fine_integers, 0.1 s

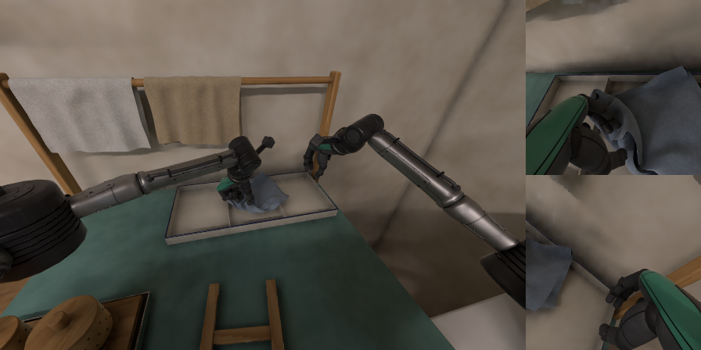R 644 -225 107, 13 3 -99, 97 22 14, 31, tips 15 24 125, 24 70 126, 7 69 125, -10 41 66, -21 39 60. L 605 2 35, 2 -26 -96, -71 -68 17, 29, tips 15 -25 124, 23 -69 126, 6 -69 125, -10 -40 66, -21 -39 60. Base. Head -6 26. Camera 149 -9 423, 83 -9 -55, -10 -100 1
64364,-22460,10719,19025,23814,1600,3062,1515,2387,12456,2413,6951,12556,654,6946,12506,-981,4057,6616,-2103,3911,5968,60455,209,3482,26770,-11118,1732,2943,1516,-2468,12421,2348,-6890,12577,621,-6931,12528,-964,-4023,6637,-2136,-3917,5951,0,0,0,-983,4495

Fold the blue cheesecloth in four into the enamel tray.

64365,-22464,10730,19024,23812,1602,3081,1513,2356,12448,2415,6945,12558,621,6987,12502,-994,4076,6569,-2161,3908,5922,60619,447,3387,26751,-11193,1791,1883,1516,-2964,12420,2349,-6202,12579,621,-6437,12528,-967,-4009,6591,-2077,-3894,5914,18,-5,0,-980,4504
